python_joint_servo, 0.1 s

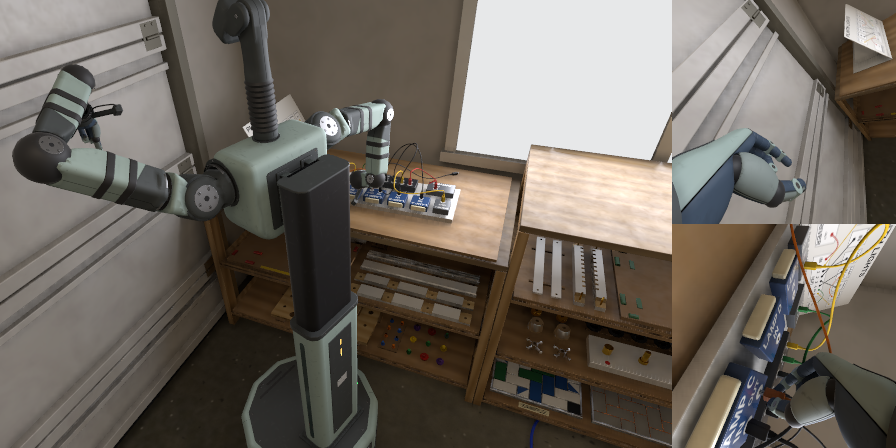R joints 139 91 -55 109 -74 62 -138, 165 -607 83, -21 -73 -65, 93 -35 9, 0, tips 11 31 104, 13 49 105, 6 37 52, -8 36 47. L joints 163 56 56 114 69 -25 -49, 435 245 502, 0 0 -100, -93 36 0, 11, tips 13 -23 105, 13 -56 105, 5 -36 62, -8 -34 55. Torso joints 843. Base. Camera -723 649 996, 53 -62 -58, -77 -64 -3
right.servo_j([2.421, 1.585, -0.961, 1.908, -1.290, 1.086, -2.400])
right.gripper.move(0.000)
right.move_thumb(0.011, 0.031, 0.104)
right.move_index(0.013, 0.049, 0.105)
right.move_middle(0.006, 0.037, 0.052)
right.move_ring(-0.008, 0.036, 0.047)
left.servo_j([2.846, 0.976, 0.974, 1.993, 1.203, -0.434, -0.862])
left.gripper.move(0.011)
left.move_thumb(0.013, -0.023, 0.105)
left.move_index(0.013, -0.056, 0.105)
left.move_middle(0.005, -0.036, 0.062)
left.move_ring(-0.008, -0.034, 0.055)
torso.move(0.843)
base.move(0.000, 0.000, 0.000)

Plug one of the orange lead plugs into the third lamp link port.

right.servo_j([2.420, 1.588, -0.962, 1.906, -1.286, 1.084, -2.397])
right.move_thumb(0.016, 0.058, 0.091)
right.move_index(0.019, 0.021, 0.090)
right.move_middle(0.006, 0.037, 0.053)
left.servo_j([2.847, 0.975, 0.975, 1.993, 1.203, -0.434, -0.861])
left.move_thumb(0.014, -0.022, 0.104)
